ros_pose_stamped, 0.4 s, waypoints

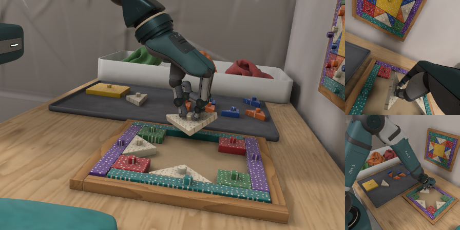R 573 -77 872, 8 17 -98, 91 -42 0, 2, tips 15 33 125, 16 57 126, 7 44 68. Base. Camera 586 -661 1033, -7 96 -28, 99 10 9
pose: {position: {x: 0.5732, y: -0.0769, z: 0.8719}, orientation: {x: -0.840, y: -0.535, z: -0.079, w: 0.050}}
gripper: {position: 0.0020}
thumb: {thumb_x: 0.0148, thumb_y: 0.0332, thumb_z: 0.1251}
index: {index_x: 0.0158, index_y: 0.0569, index_z: 0.1261}
middle: {middle_x: 0.0067, middle_y: 0.0436, middle_z: 0.0684}
base: {forward: 0.0000, left: 0.0000, turn_left: 0.000}

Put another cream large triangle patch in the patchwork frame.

pose: {position: {x: 0.5734, y: -0.0942, z: 0.8345}, orientation: {x: -0.853, y: -0.513, z: -0.085, w: 0.051}}
gripper: {position: 0.0000}
thumb: {thumb_x: 0.0157, thumb_y: 0.0395, thumb_z: 0.1231}
index: {index_x: 0.0165, index_y: 0.0516, index_z: 0.1253}
middle: {middle_x: 0.0066, middle_y: 0.0435, middle_z: 0.0689}
